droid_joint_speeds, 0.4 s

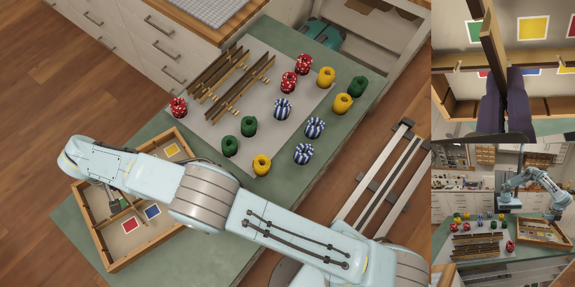R joints -24 57 -9 61 -12 74 2, 686 227 125, 0 0 -100, -13 -99 0, 4. Torso joints 530. Base. Camera 260 213 910, 34 -29 -89, -75 -66 -7

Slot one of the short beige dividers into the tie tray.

[-0.21, 0.22, -0.08, -0.32, 0.05, 0.12, 0.47, 1.00, 0.000, 0.000, 0.000, 0.000]
